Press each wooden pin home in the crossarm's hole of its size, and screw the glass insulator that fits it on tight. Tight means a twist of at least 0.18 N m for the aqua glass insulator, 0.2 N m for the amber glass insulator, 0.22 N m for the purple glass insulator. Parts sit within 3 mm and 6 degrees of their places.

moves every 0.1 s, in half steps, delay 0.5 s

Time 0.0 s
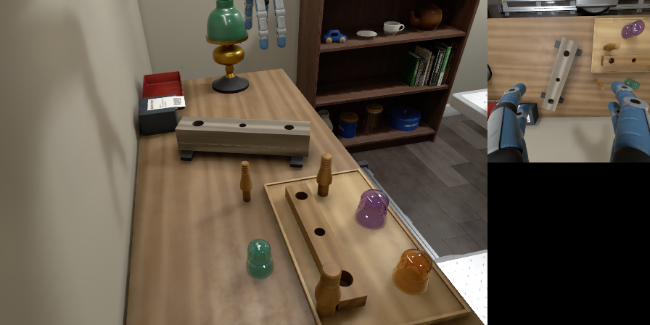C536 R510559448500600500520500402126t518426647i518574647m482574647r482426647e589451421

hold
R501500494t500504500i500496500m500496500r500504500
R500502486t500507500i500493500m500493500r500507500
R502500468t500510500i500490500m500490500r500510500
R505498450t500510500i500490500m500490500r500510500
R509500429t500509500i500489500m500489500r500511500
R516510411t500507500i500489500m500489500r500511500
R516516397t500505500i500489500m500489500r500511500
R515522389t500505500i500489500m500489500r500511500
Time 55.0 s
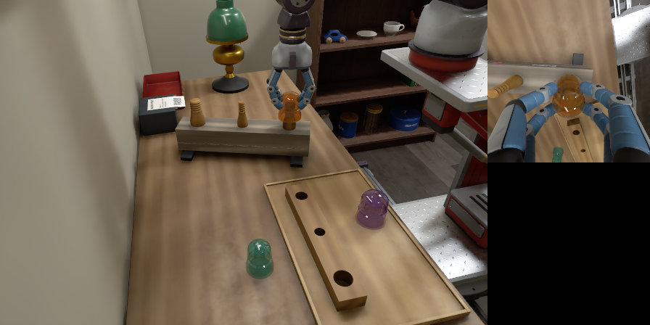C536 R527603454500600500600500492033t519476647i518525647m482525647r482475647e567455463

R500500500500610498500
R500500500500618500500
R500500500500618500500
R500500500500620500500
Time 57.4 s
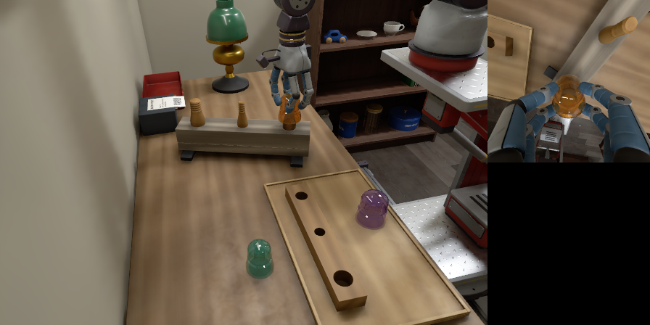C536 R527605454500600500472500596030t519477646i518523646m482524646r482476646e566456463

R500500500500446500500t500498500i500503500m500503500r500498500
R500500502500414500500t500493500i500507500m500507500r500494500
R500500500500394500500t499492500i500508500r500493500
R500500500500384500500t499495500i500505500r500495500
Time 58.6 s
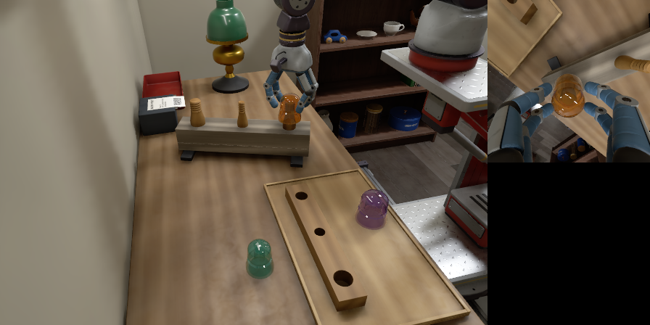C536 R527605454500600500406500533049t519468646i518532647m482532647r482467647e566456463

R500500500500380500500
R500502500500382500500
R500500500500382500500
R500500500500380500500
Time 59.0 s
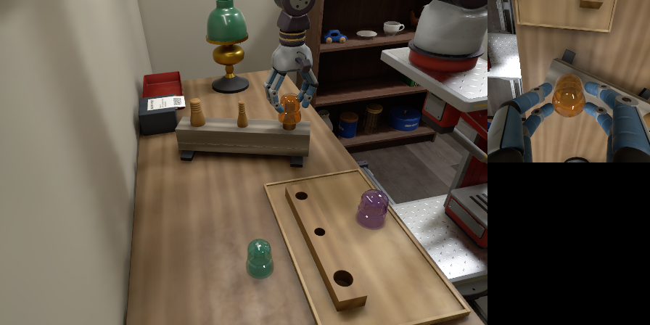C536 R527604454500600500413500451049t519468646i518532647m482532647r482467647e566456463

R500500500500380500500
R500500500500380500500
R500500500500380500500
R500498500500380500500
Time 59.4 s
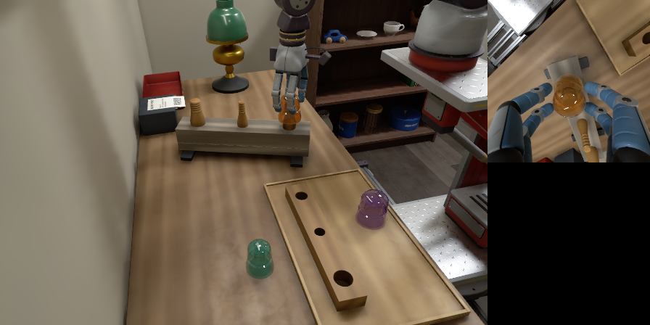C536 R527605454500600500477500403049t519468646i518532647m482532647r482467647e566456463

R500500500500382500500t500501500i500498500m500498500r500502500
R502500500500388500500t500505500i500495500m500495500r500505500
R502500500500404500500t500508500i500491500m500491500r500508500
R500500500500440500500t500511500i500489500m500489500r500511500
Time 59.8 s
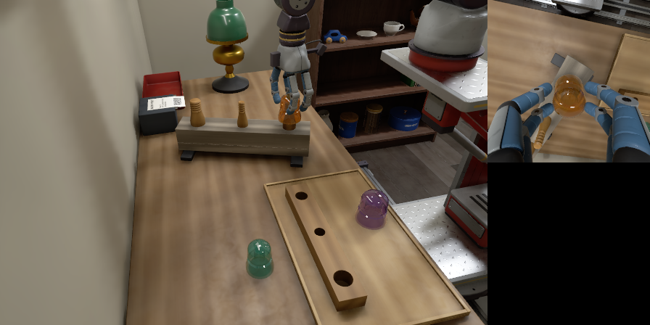C536 R527605454500600500557499418049t519468646i518532647m482532647r482467647e566456463

R500500500500476502500t500502499i500497499m500497499r500503499
Rt500505498i500492497m500491497r500509497
R500500500500500500500t500509496i500485494m500484494r500516494
R500500500t500513496i500482494m500481493r500520493
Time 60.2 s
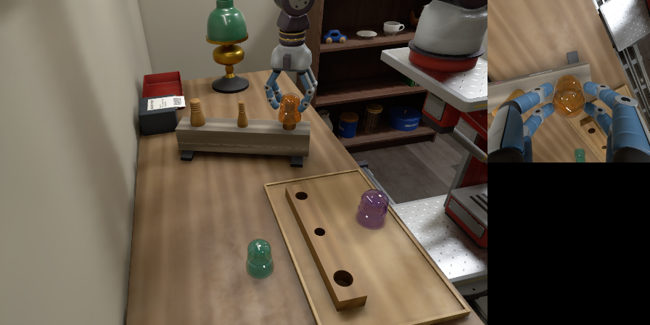C536 R527604454501600500598499481041t519472646i518528647m482529647r482471647e566456463

Rm500482494
R500498500500516500500t500517494i500475491m500473490r500527490
R500500500500546500500t500520493i500472489m500471488r500531488
R500500500500576500500i500472488m500470487r500531487
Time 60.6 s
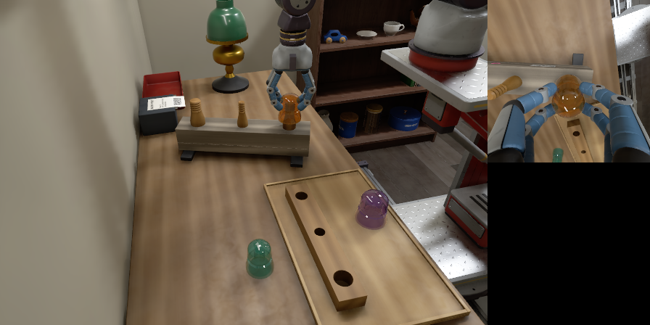C536 R527605454500600500600500491031t519476646i518523645m482524646r482475646e566456463

R500500500500596500500
R500500500500604500500
R500500500500608500500
R500498500500610500500
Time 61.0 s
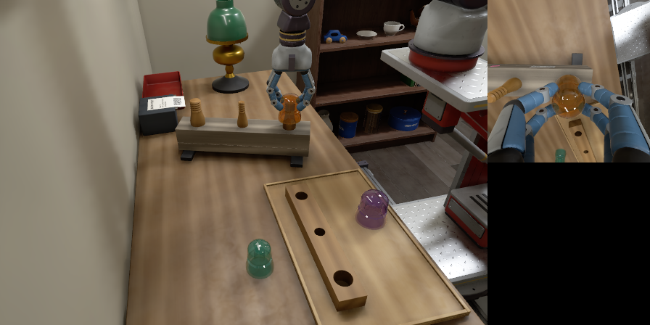C536 R527605454500600500598500478029t519477645i518522645m482523646r482476646e566456463

R500498500500610500500
R500500502500608500500
R500500502500608500500
R500500502500608500500
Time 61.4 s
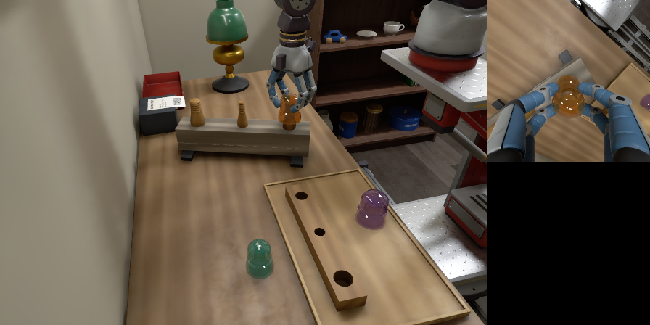C536 R527605454500600500561500421028t519478645i518522645m482523646r482476646e566456463

R500500500500610500500
R500500500500610500500
R502500502500608500500
R502500502500608500500
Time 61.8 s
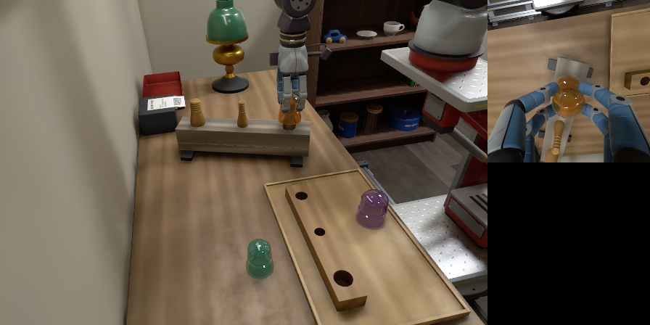C536 R527605454500600500489500401028t519478645i518522645m482523646r482477646e565456463

R502500502500608500500
R502500502500610500500
R502500502500610500500
R502500502500608500500
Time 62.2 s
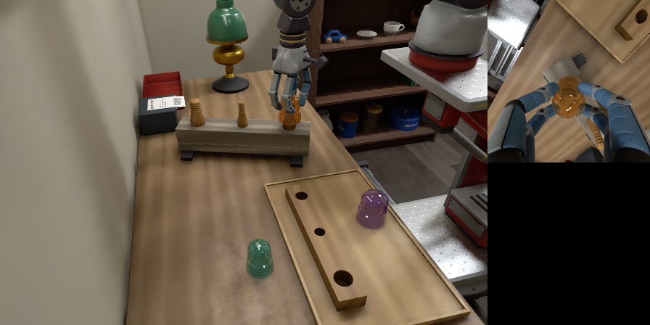C536 R527605454500600500424500435028t519478645i518522645m482523646r482477646e565456462

R500500502500608500500
R502500502500608500500
R502500502500610500500
R502500502500604500500
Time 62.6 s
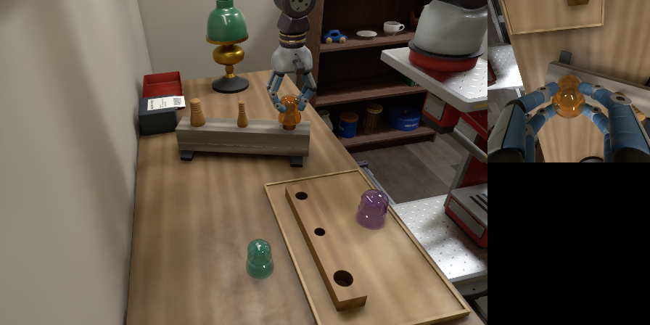C536 R527605454500600500400500506029t519478645i518522645m482523646r482477646e565457462

R502500502500596500500
R502498502500582500500
R502498500500568500500
R502500500500554500500
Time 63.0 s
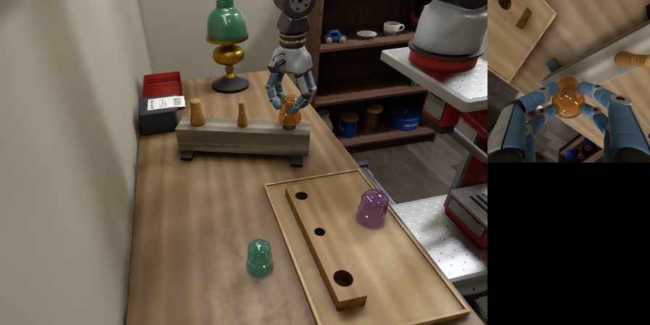C536 R527606454499600500431500573029t519478646i518522645m482523646r482477646e565457462

R502500502500542498500
R502500502500532498500
R502500502500526500500
R502500500500520500500
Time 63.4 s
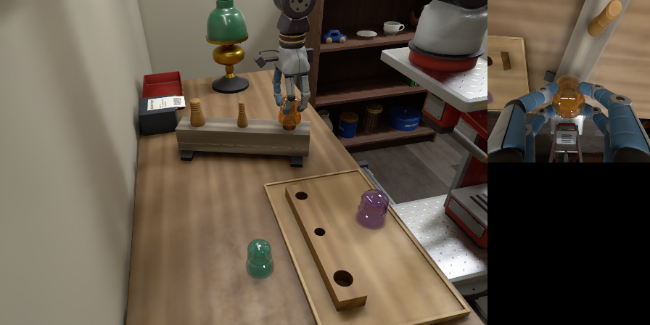C536 R527606454499600500483500599029t519478646i518522645m482523646r482477646e565457463

R502500500500512500500
R502500500500506500500t499520492i501472488m501470487r501530487
R502500500500506500500i501472488m501470487r501530487
Ri501472488m501470487r501530487
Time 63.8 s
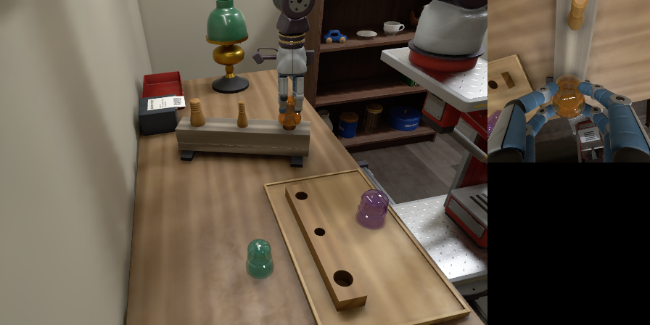C536 R527606454500600500508500600028t519477646i518522645m482523646r482477646e565457463

R502500500500506498500i501472488m501470487r501530487
Ri501472488m501470487r501530487
Ri501472488m501470487r501530487
R502500500500502500500i502472488m502470487r502530487
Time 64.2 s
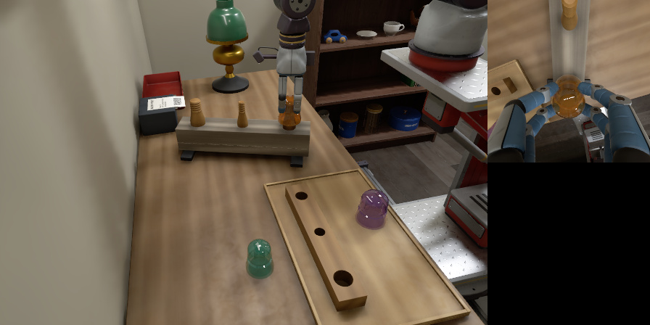C536 R527606454499600500513500599028t519477646i518522645m482523646r482477646e565457463

Ri502472488m502470487r502530487
Ri502472488m502470487r502530487
Rt499515494i501479492m501477491r501523491
Rt500505498i500492498m500492498r500508498
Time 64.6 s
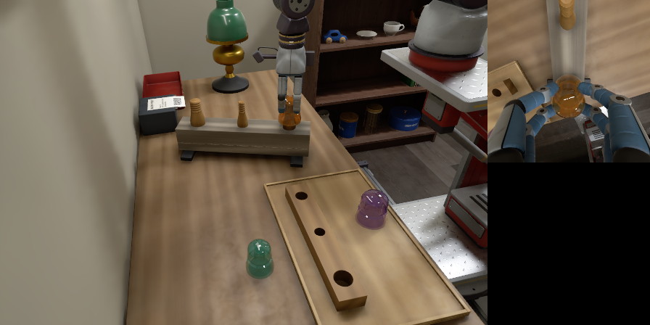C536 R527606454500600500516500599028t519477646i518522645m482523646r482477646e565457463

R502498502t500499500i500500501m500500501r500500501
Ri500501500m500501500r500499500
R500496500
R500490500t500500499i500501499m500501499r500500499
R498482500500498500500r500500499
R500470500500490500500t500496500i500505500m500505500r500496500
R500460500500476500500t500491500i500511500m500509500r500491500
R503452494500454500500t499489501i500512501m500510501r500489501
